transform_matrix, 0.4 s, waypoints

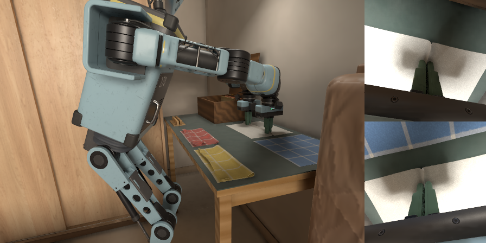R 551 97 794, 0 0 -100, -94 -35 0, 2. L 495 249 794, 0 0 -100, 94 35 0, 2. Base. Camera 270 -787 1073, -12 96 -24, 99 11 -6
right matrix: 0.345 -0.939 0.003 0.551 -0.939 -0.345 -0.002 0.097 0.003 -0.002 -1.000 0.794; gripper: 0.002
left matrix: -0.346 0.938 -0.002 0.495 0.938 0.346 -0.002 0.249 -0.001 -0.003 -1.000 0.794; gripper: 0.002
base: 0.000 0.000 0.000

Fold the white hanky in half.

right matrix: 0.341 -0.940 -0.002 0.551 -0.940 -0.341 -0.004 0.098 0.003 0.004 -1.000 0.818; gripper: 0.000
left matrix: -0.345 0.939 -0.002 0.495 0.939 0.345 -0.004 0.249 -0.003 -0.004 -1.000 0.820; gripper: 0.000
